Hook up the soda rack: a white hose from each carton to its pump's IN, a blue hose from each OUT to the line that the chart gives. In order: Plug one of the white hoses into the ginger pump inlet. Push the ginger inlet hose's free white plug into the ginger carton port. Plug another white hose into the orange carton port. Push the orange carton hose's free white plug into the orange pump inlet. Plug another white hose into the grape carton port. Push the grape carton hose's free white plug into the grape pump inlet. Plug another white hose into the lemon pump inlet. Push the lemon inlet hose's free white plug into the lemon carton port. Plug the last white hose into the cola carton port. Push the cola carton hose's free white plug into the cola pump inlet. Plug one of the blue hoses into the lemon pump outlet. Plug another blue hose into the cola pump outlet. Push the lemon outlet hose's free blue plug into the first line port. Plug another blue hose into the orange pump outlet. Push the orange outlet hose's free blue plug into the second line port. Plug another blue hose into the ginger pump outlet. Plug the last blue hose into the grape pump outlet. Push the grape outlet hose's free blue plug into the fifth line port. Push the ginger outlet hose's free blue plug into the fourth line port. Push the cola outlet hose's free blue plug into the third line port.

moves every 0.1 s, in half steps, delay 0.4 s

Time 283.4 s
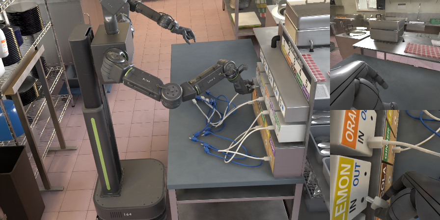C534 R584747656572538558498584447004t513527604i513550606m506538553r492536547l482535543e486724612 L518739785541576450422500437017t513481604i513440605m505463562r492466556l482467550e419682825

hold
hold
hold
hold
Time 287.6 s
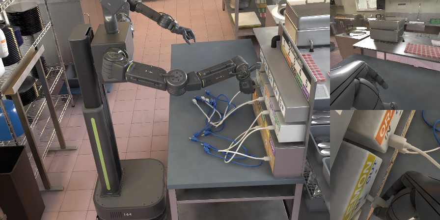C534 R586747656543549576498584446004t515527605i513550606m506538553r492536547l482535543e493712619 L518739785540576450422500437017t513481604i513440605m505463562r492466556l482467550e419681826

hold
hold
Rt502528487i506471485
hold
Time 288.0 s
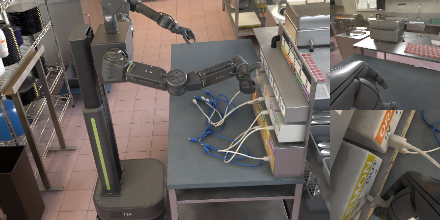C534 R586747656543549576498584446004t515527605i513550606m506538553r492536547l482535543e493712619 L518739785540576450422500437017t513481604i513440605m505463562r492466556l482467550e419681826

hold
hold
hold
hold
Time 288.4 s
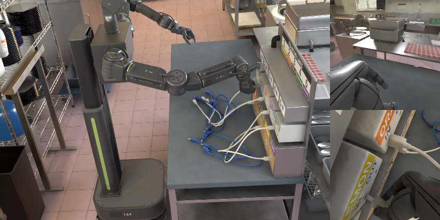C534 R586747656543549576498584446004t514527604i513550606m506538553r492536547l482535543e493712619 L518739785540576450422500437017t513481604i513440605m505463562r492466556l482467550e419681826

hold
hold
hold
hold
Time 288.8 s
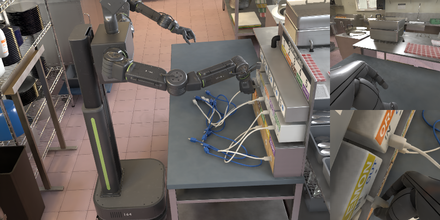C534 R586747656543549576498584446004t513527604i513550606m506538553r492536547l482535543e493712619 L518739785540576450422500437017t513481604i513440605m505463562r492466556l482467550e419681826

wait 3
R498498500
R500498500
hold
R502498498
R502500498
R504500498
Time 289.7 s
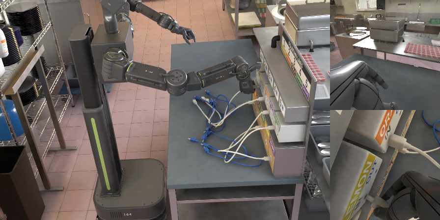C534 R586747656543549576498584446004t513527604i513550606m506538553r492536547l482535543e493712619 L518739785540576450422500437017t513481604i513440605m505463562r492466556l482467550e419681826

hold
R504498498
hold
R502496498
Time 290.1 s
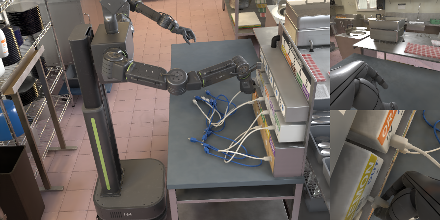C534 R586747656543549576498584446004t513527604i513550606m506538553r492536547l482535543e493711620 L518739785541576450422500437017t513481604i513440605m505463562r492466556l482467550e419681826

hold
hold
R498498498
hold
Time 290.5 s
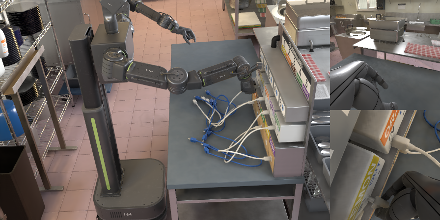C534 R587747656543549576498584446004t512527604i513550606m506538553r492536547l482535543e494711621 L518739785541576450422500437017t513481604i513440605m505463562r492466556l482467550e419681826

hold
hold
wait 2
R496496498500506496500
R496494496499514492500
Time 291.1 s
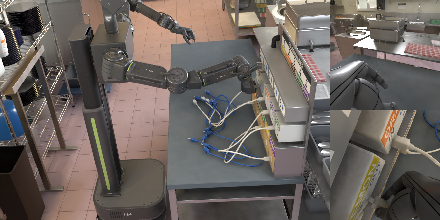C534 R587747656543549576498584446004t512527604i513550606m506538553r492536547l482535543e494711621 L518739785540576450422500437017t513481604i513440605m505463562r492466556l482467550e419681826

R493494495499518488500
R493494493500520486500
R495494493500522486500
R495492495500522486500t505527488
R495494495500522486500
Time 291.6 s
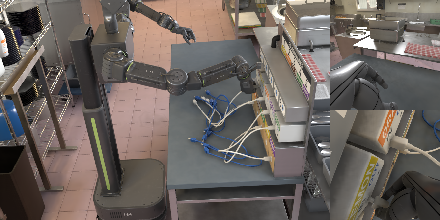C534 R587747656547548573498584446004t512527604i513550606m506538553r492536547l482535543e493712620 L518739785540576450422500437017t513481604i513440605m505463562r492466556l482467550e419681826

R496496496500522486500
R496498498500522486500
R496498500500520486500
R496498500501514490500
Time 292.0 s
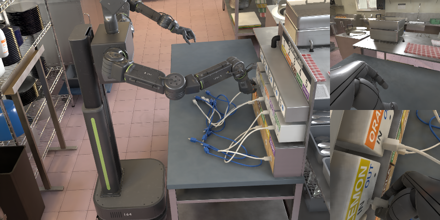C534 R587746655560544566498584446003t513528604i513550606m506538553r492536547l482535543e490715614 L518739785540576450422500437017t513481604i513440605m505463562r492466556l482467550e419681826

R496498500
hold
R498498498500502498500
hold
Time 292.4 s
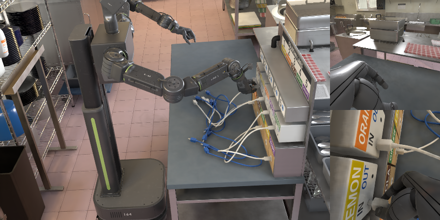C534 R587746655569540560498584446003t512528604i513550606m506538553r492536547l482535543e489716612 L518739785540576450422500437017t513481604i513440605m505463562r492466556l482467550e419681826

hold
hold
hold
R498498498
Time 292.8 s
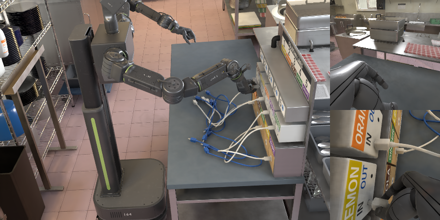C534 R587747655571539558498584446003t513528604i513550606m506538553r492536547l482535543e488717611 L518739785540576450422500437017t513481604i513440605m505463562r492466556l482467550e419681826

R500500498
R502500498
R504498498
R506498497
R508498497
R510498499t507526488
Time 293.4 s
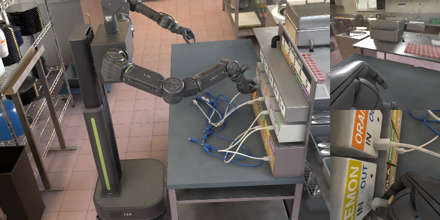C534 R587747655571539558498584446003t513528604i513550606m506538553r492536547l482535543e488717612 L518739785540576450422500437017t513481604i513440605m505463562r492466556l482467550e419681826

R510496499
hold
hold
hold
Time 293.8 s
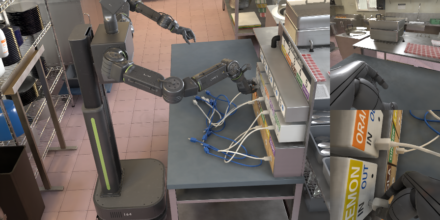C534 R588747655571539558498584446003t512528604i513550606m506538553r492536547l482535543e489717612 L518739785541576450422500437017t513481604i513440605m505463562r492466556l482467550e419681826

hold
R500500498
hold
hold
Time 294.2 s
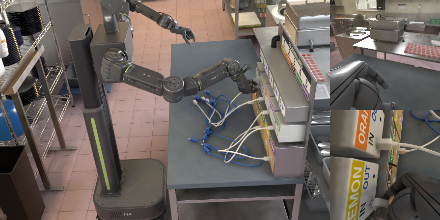C534 R588747655571539558498584446003t512528604i513550606m506538553r492536547l482535543e489717613 L518739785541576450422500437017t513481604i513440605m505463562r492466556l482467550e419681826

hold
hold
hold
R504498500
R506496499
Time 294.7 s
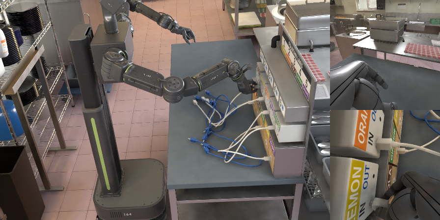C534 R588747655571539558498584446003t512528604i513550606m506538553r492536547l482535543e489717613 L518739785541576450422500437017t513481604i513440605m505463562r492466556l482467550e419681826

R508494501
R508494501
R508494501t508526489
hold
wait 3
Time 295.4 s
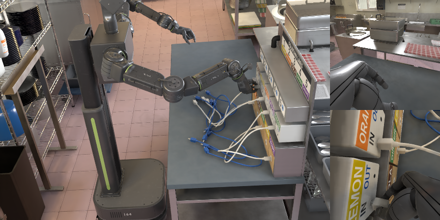C534 R589747656571539558497584446003t512528604i513551606m506538553r492536547l482535543e489717614 L518739785541576450422500437017t513481604i513440605m505463562r492466556l482467550e419681826

hold
hold
hold
hold
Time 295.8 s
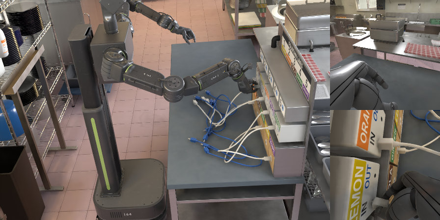C534 R589746656571539558497584446003t513528604i513551606m506538553r492536547l482535543e490717614 L518739785541576450422500437017t513481604i513440605m505463562r492466556l482467550e419681826

hold
R508496499
R510496501
hold
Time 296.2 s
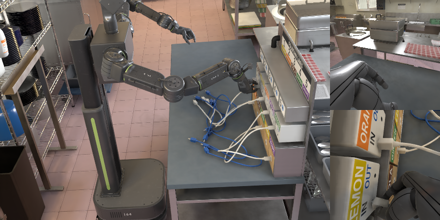C534 R589746656571539558497584446003t513528604i513551606m506538553r492536547l482535543e490717614 L518739785541576450422500437017t513481604i513440605m505463562r492466556l482467550e419681826

R510496501
hold
hold
hold
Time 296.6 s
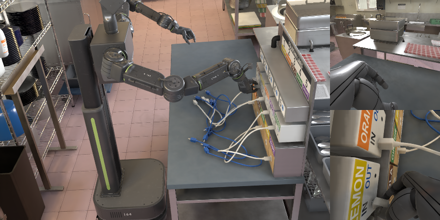C534 R589746656571539558497584446003t513528604i513551606m506538553r492536547l482535543e490717614 L518739785541576450422500437017t513481604i513440605m505463562r492466556l482467550e419681826

hold
hold
hold
R502498500
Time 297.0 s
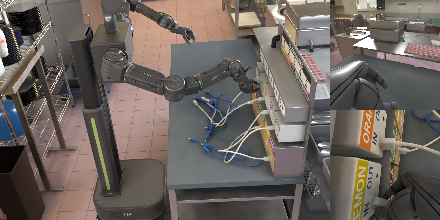C534 R590746656571539558497584446003t513528604i513551606m506538553r492536547l482535543e490716615 L518739785541576450422500437017t513481604i513440605m505463562r492466556l482467550e419681826

R500500500
R496502500
R494502499
hold
hold
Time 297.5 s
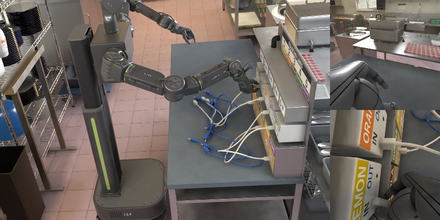C534 R590746656571539558497584446003t514528604i513551606m506538553r492536547l482535543e490716615 L518739785541576450422500437017t513481604i513440605m505463562r492466556l482467550e419681826

R496500498
hold
hold
Rt503527488i506471484
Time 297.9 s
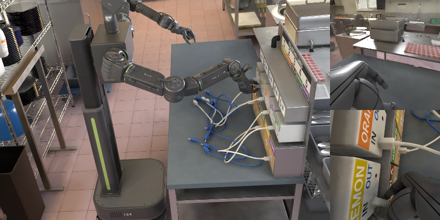C534 R589747656572539558498584446004t515527605i513550606m506538553r492536547l482535543e490717614 L518739785540576450422500437017t513481604i513440605m505463562r492466556l482467550e419681826

hold
Rt502514496i503484494
R496498500t501500500i500501500
Rt500499500
Rt500499500i499501500
Rt500499500i499501500
Rt500498500i499502500
Rt499493499i500508499m500499504r500498502l500500502
Rt498495499i500506499r500498503l500499503
Rt498498499i500504499m500499506r500499505l500498505
Rm500500505r500499503
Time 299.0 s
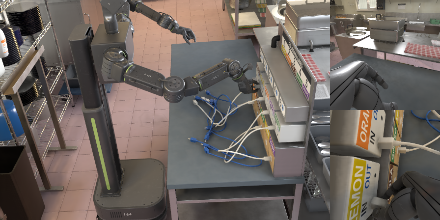C534 R589747656572539558498584446009t515524605i513553606m506538553r492536547l482535543e489717614 L518739785540576450422500437017t513481604i513440605m505463562r492466556l482467550e419681826

Rt499501500i500499500m500500505r500500502l500500503
Rm500500502r500500502l501500501
R489494491m500500502l501500501
R476486481r500500502l500500501
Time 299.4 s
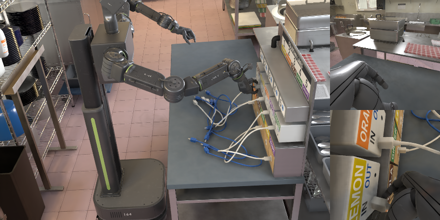C534 R589747656572539558498584446015t514520604i513559605m506536558r492534551l482533547e489717614 L518739785540576450422500437017t513481604i513440605m505463562r492466556l482467550e419681826

R454478471500496498500r500500502l500500501
R432472466497490494500
R416474470495482491500
R411478476492476487500
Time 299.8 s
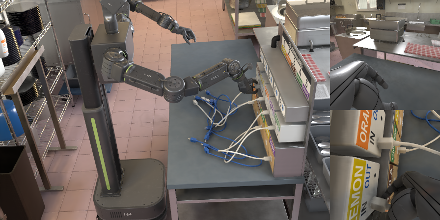C534 R588746656572539558498584446014t513520604i513558605m506536562r492534553l482533549e489717613 L518739785540576450422500437017t513481604i513440605m505463562r492466556l482467550e419681826

R414482486490470483500e437500423
R416486492488466481500
R417490498488462479500i500501500
R417490498488462479500
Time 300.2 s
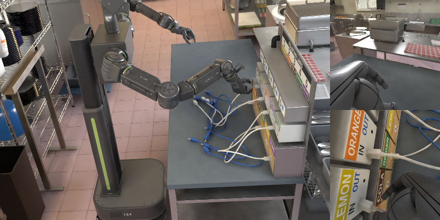C534 R578742651570537561504583445014t513520604i513558605m506536562r492534555l482533550e483718603 L518739785540576449422500437017t513481604i513440605m505463562r492466556l482467550e419681826

R419490499487460477500
R419490499487460477500
R422494501487460477500t500499500
R428498504488462479500
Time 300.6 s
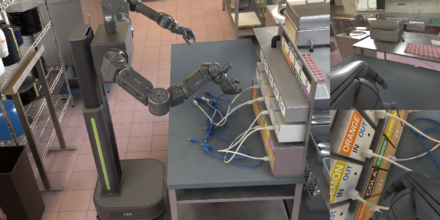C534 R565740650562535570522578442014t513520604i513558605m506536562r492534555l482533550e473718592 L518739785540576449422500437017t513481604i513440605m505463562r492466556l482467550e419681826

R435508514488462479500
R444518523488462479500
R451526528487462477500
R455530531487462477500e479500488
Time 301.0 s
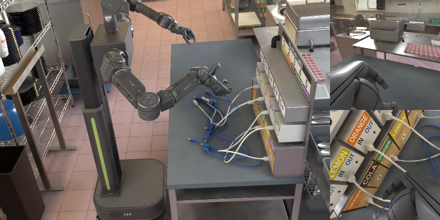C534 R551739650549533580546569444015t513520604i513559605m506536562r492534555l482533550e461716582 L518739785540576450422500437017t513481604i513440605m505463562r492466556l482467550e419681826

R458532533487462477500
R460532533488462479500
R460532533488462479500
R460528535488462479500
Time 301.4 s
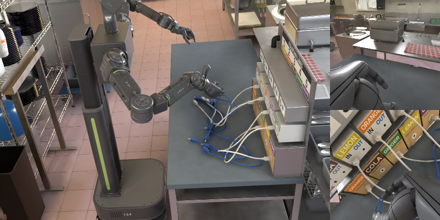C534 R543742655536534587564558450015t513520604i513559605m506536562r492534555l482533550e455717579 L518739785540576450422500437017t513481604i513440605m505463562r492466556l482467550e419681826

R458530535487464477500
R458530537487464477500
R460534537487464477500
R462532537487462477500
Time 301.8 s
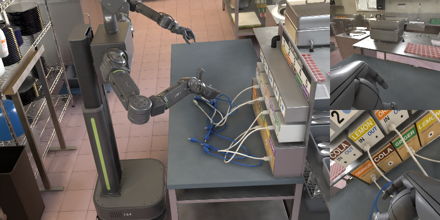C534 R537747659524537590578548460015t513520604i513559605m506536562r492534555l482533550e454717578 L518739785540576450422500437017t513481604i513440605m505463562r492466556l482467550e419681826

R462532537488462479500
R460530537486462480500
R460534537486464480500
R464540540487464477500
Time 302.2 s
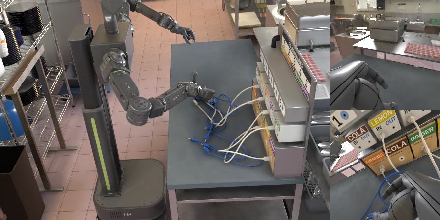C534 R530752665510541590590535474015t513520604i513559605m506536562r492534555l482533550e453718578 L518739785540576450422500437017t513481604i513440605m505463562r492466556l482467550e419681826

R473552543487462477500
R482564550487462477500
R487576558488462479500e553518538
R490582566488464479500
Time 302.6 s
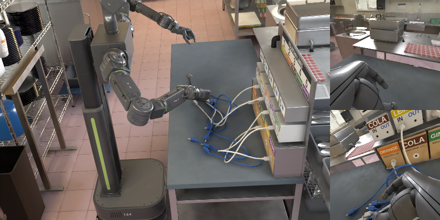C534 R524758671497548588597523491015t513520604i513559605m506536562r492534555l482533550e454720579 L518739785540576450422500437017t513481604i513440605m505463562r492466556l482467550e419681826

R490584566488466479500
R489580564488468479500
R490568554488472483500
R491550543490478487500
